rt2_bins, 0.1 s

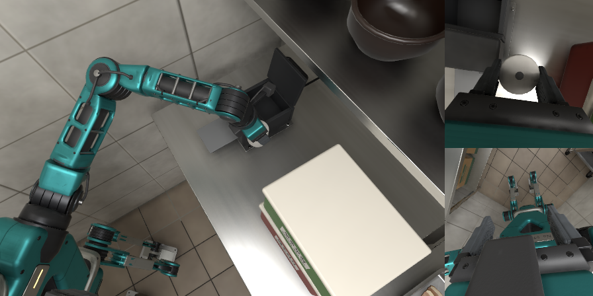R 283 22 381, 0 0 -100, 0 -100 0, 94. L 477 536 171, 25 25 -94, 71 -71 0, 59. Camera 524 175 860, -17 38 -91, 96 25 -8

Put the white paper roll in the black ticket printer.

0 128 128 128 128 128 128 0 129 140 129 128 128 128 122
